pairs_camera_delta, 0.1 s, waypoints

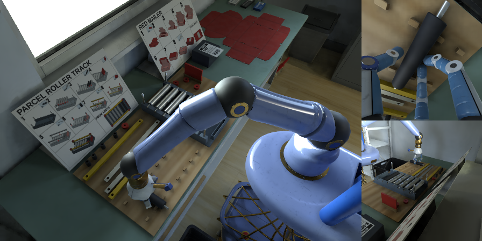R -127 275 885, 1 60 80, -57 66 -49, 28, tips 0 -43 148, 10 6 146, -10 6 146. Base. Camera 900, 0 -61 -79

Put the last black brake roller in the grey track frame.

position x=+0 y=+1 z=+1 rotation rx=+0.3 ry=-0.1 rz=-0.1 grip=-1 thumb thumb_x=+0 thumb_y=+0 thumb_z=+0 index index_x=+0 index_y=+0 index_z=+0 middle middle_x=+0 middle_y=+0 middle_z=+1 | base forward=+0 left=+0 turn_left=+0.0
